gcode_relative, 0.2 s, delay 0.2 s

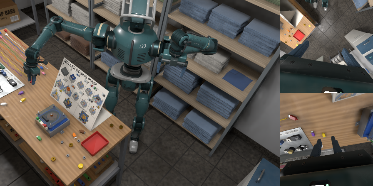R 307 -602 1017, 18 -13 -97, 54 84 -1, 32. L 397 232 1390, 0 0 -100, 0 100 0, 110. Base. Camera 1362 120 2206, -69 -1 -72, -15 98 12

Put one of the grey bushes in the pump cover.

M100 (base) 1.4 0.8 0.9
